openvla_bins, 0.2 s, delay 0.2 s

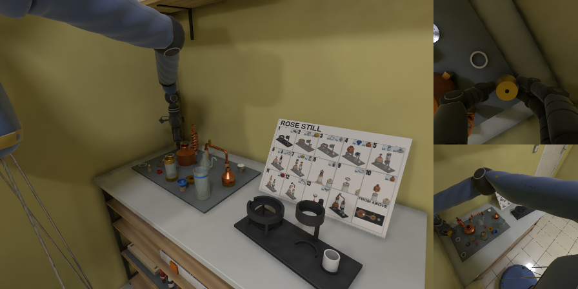R -222 -11 1301, 5 91 41, -19 -40 90, 39, tips 0 -31 176, 15 30 178, -15 30 178. Base. Camera 535, -5 -92 -38

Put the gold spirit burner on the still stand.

127 123 124 128 128 128 40 128 128 128 128 128 128 128 128 128 128 128 128
